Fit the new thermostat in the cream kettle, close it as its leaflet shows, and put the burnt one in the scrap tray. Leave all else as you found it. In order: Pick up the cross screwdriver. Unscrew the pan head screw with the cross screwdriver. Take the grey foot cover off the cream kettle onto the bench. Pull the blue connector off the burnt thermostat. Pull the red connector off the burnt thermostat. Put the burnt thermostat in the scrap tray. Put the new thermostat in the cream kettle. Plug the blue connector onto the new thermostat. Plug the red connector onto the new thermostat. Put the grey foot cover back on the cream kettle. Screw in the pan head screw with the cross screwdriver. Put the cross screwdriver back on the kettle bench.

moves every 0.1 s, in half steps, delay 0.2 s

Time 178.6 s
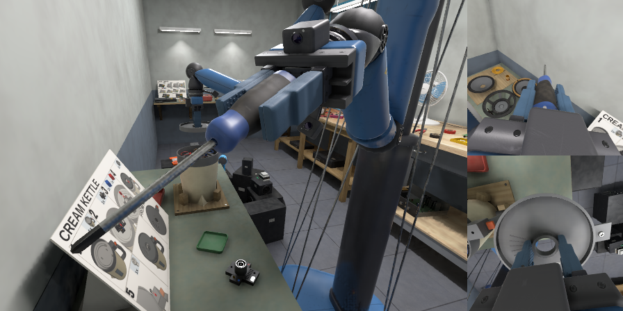C520 R461566528500600500474500597043e536526509 L505509297436530429426500567033e586535389

R506578500
R508582494
R510582492
R510582492
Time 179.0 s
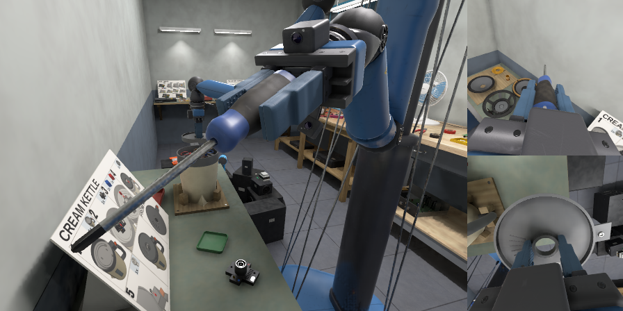C520 R461582532500600501474499597043e538526510 L505509297436530429426500567033e586535389

R508580492
R505578488
R505574486
R505566488
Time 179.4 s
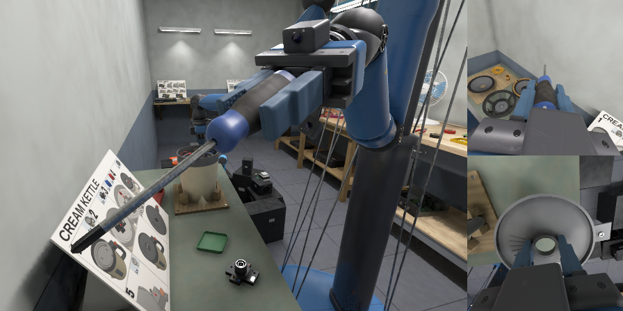C520 R463601530500600501474499597043e539527509 L505509297436530429426500567033e586535389

R506554490
R504538492
R504526494
R502514498
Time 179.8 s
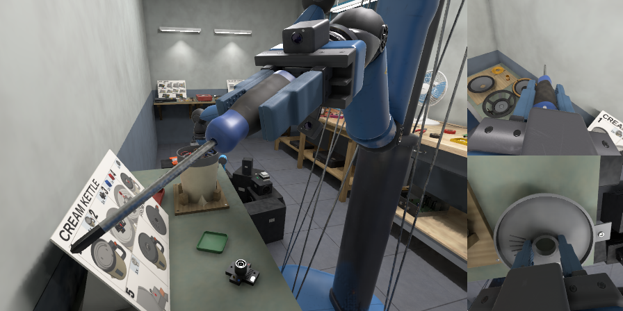C520 R464614528500600501474499597043e535525509 L504509297436530429426500567033e586535389

hold
hold
hold
hold
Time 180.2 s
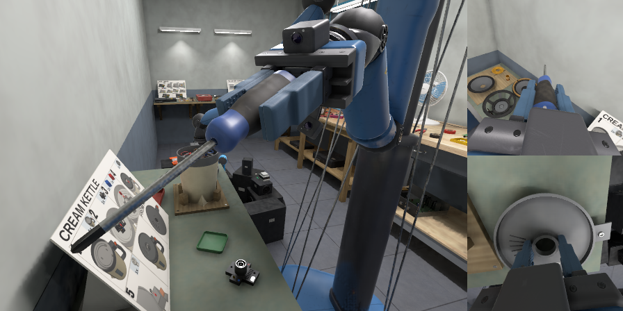C520 R465619527499600501474499597043e534524509 L505509297436530429426500567033e586535389

R500500500
R500502502
R500504502
R500506500
R500506500
R500508500
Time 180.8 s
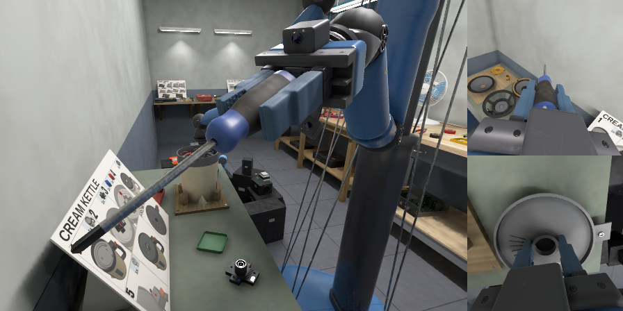C520 R464620527499600501474499597043e533524509 L505509297436530429426500567033e586535389

R500508500
R500508500
R500508500
R500506500
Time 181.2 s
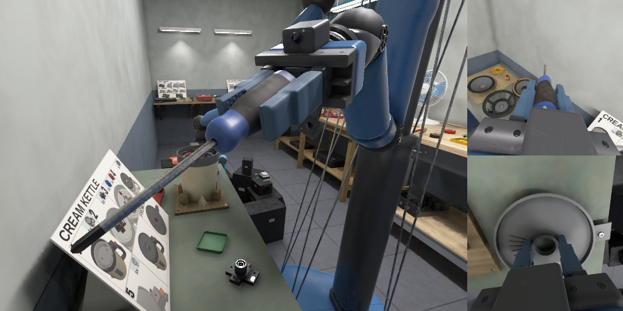C520 R464622527500600501474499597043e532523510 L505509297436530429426500567033e586535389

R500506498
hold
R500500500500500500500
hold
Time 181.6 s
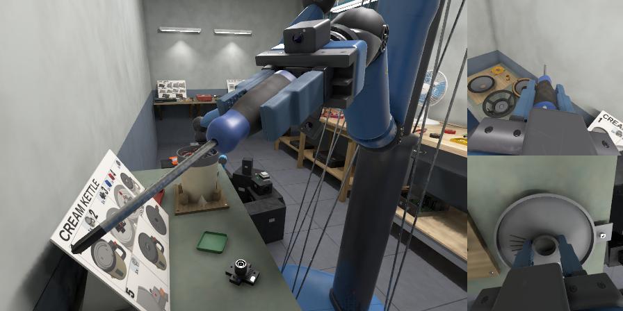C520 R464623527499600502474498597043e530522510 L505509297436530429426499567033e586535389

hold
hold
hold
hold
